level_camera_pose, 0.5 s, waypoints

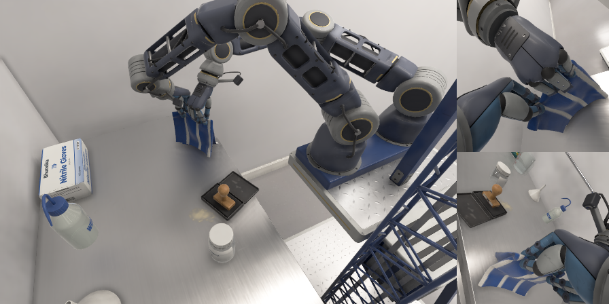R -93 506 636, 0 100 0, -61 0 -79, 0, tips 13 26 105, 21 38 104, 4 40 106, -10 37 101. L -156 503 676, 0 100 1, -49 1 -87, 0, tips 14 -31 104, 18 -44 106, 3 -42 105, -11 -38 102. Camera 646, -2 71 70, 100 2 0
R477627409500600500439500421000t500500500i500500500m500500500r500500500 L461626419500600501451501413000t500500500i500500500m500500500r500500500

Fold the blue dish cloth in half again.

R477632408500600500439500421000t501516495i496493497m500494497 L461631418500600501451501413000t500487495i499510496m500504498
